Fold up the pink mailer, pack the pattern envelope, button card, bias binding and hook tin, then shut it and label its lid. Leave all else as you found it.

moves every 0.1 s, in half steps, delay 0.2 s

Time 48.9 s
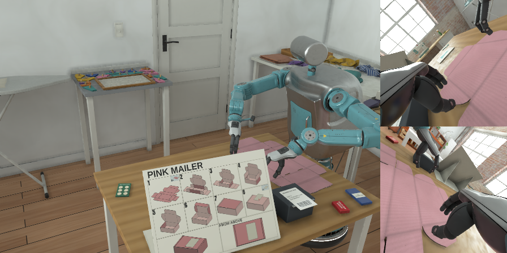C524 R551683604495597477481476405041t515518624i521575625m504575625e572645709 L581683552476597493593524526041t515481624i521425625m504425626e686635549

R477500520500502500500 L471500518500502500500 B494504507
R471500524500504500500 L465500520500504500500 B493505508
R468500526500504500500 L461500521500504500500 B493507509
R466500528500504500500 L457500523500504500500 B492508510
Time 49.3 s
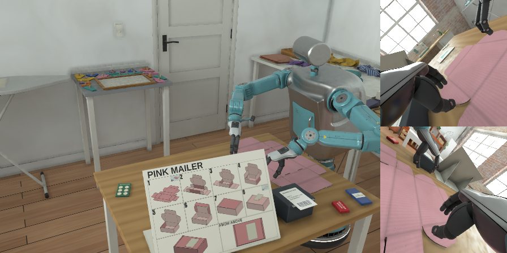C524 R551683604495597477481476405041t515518624i521575625m504575625e573645709 L581683552477597493593524526041t515481624i521425625m504425626e687639547

R462502531500506500500 L454500527500504500500 B491508511
R460500535500506500500 L452500531500506500500e448524505 B490508512
R458500537500506500500 L448500531500506500500 B489509513
R456500537500504500500 L446500532500506500500 B488509513
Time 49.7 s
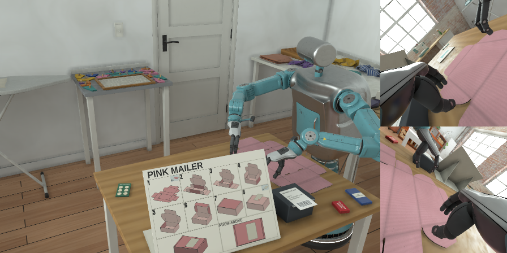C524 R551683604495597476480476405041t515518624i521575625m504575625e575645708 L581683552477597494593524526041t515481624i521425625m504425626e686646546

R454502539500506500500 L444500534500506500500 B488509513
R451500541500506500500 L440500534498506500500 B488510514
R451500541500506500500 L438500534498506502500 B488510515
R451500541500506500500 L440500534500506502500 B487510515
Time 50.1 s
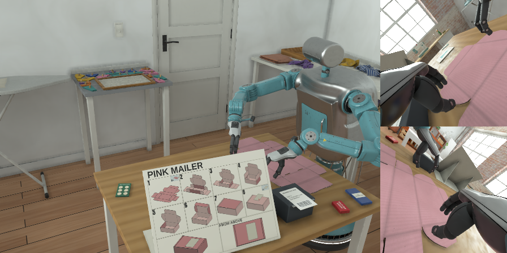C524 R551683604495597476480476405041t515518624i521575625m504575625e579646707 L581683552477597494594524526041t515481624i521425625m504425626e685651545

R451500543500506500500e490494529 L440500536500506500500 B487511515
R449498543500506500500 L440498536500506500500 B488511514
R451500541500506500500 L440500536500506500500 B488510514
R453502541500506500500 L440500536500506500500 B488509514
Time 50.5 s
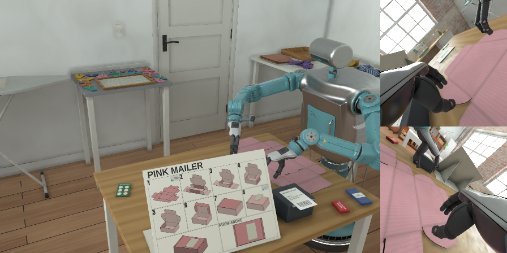C524 R551683604495597476481476405041t515518624i521575625m504575625e583646705 L581683552477597493594524526041t515481624i521425625m504425626e685655546

R453500541500506500500 L444498534 B488509514
R454500537500506500500 L446500532500504502500 B489510514
R456500535500506500500 L448502529500506502500e451494521 B489509513
R460500533500506500500 L450502529500506500500 B490508512
